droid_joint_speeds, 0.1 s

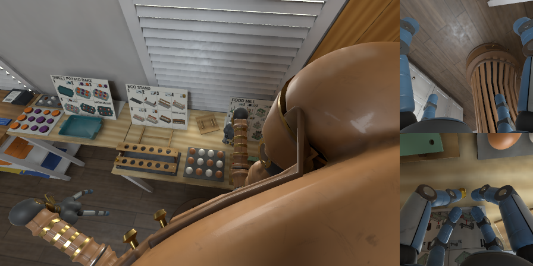R joints 32 -9 7 112 1 -103 -37, 375 -486 58, 0 1 -100, 100 -3 0, 31, tips 0 -25 178, 26 0 178, 0 26 179, -26 0 179. L joints -3 -6 27 118 3 -113 127, 434 417 131, 0 0 -100, 86 -50 0, 195, tips 0 110 179, 110 0 179, 0 -110 179, -110 0 179. Torso joints 563. Base. Camera 88 -38 991, 42 -28 -86, -56 -83 0

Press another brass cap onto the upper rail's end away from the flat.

[0.00, -0.01, 0.00, 0.01, 0.00, 0.00, -0.01, 0.84, 0.000, 0.000, 0.000, 0.000, 0.000, 0.000, 0.000, 0.000, 0.000, 0.000, 0.000, 0.000, 0.00, -0.01, 0.00, 0.01, 0.01, 0.00, 0.00, 0.00, 0.000, 0.000, 0.000, 0.000, 0.000, 0.000, 0.000, 0.000, 0.000, 0.000, 0.000, 0.000, 0.000, 0.000, 0.000, 0.00]
